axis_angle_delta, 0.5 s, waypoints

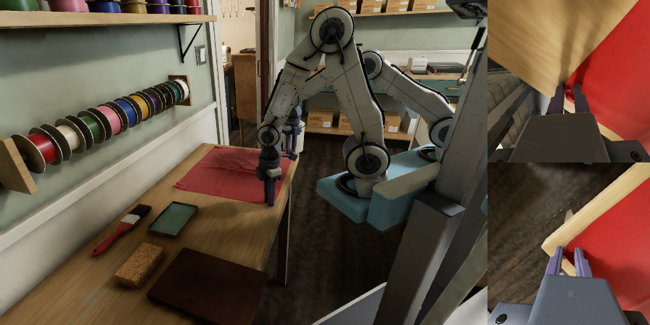R 711 120 13, 0 0 -100, 0 100 0, 18. L 448 387 13, 0 0 -100, 100 0 0, 14. Camera -152 741 537, 80 -36 -48, -43 -90 -4

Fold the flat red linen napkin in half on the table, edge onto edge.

right position: 0.0 0.5 -0.2; rotation: 0.11 0.08 -0.99 0.1; gripper: 0.4
left position: 0.6 0.0 -0.3; rotation: -0.58 0.81 0.09 0.1; gripper: 0.6
